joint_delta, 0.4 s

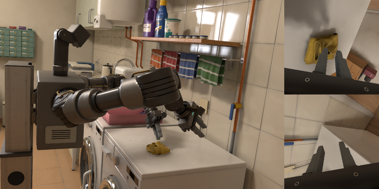R joints 129 56 -115 126 -60 -23 31, 583 -323 1049, 76 8 -64, -50 -56 -66, 34. L joints 89 26 -90 101 -46 7 -7, 541 -18 917, 6 -70 -71, 6 -70 71, 18. Torso joints 638. Base. Camera -50 -1242 1375, 36 92 -18, 93 -35 8

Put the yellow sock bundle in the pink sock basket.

L515524507517488515498509
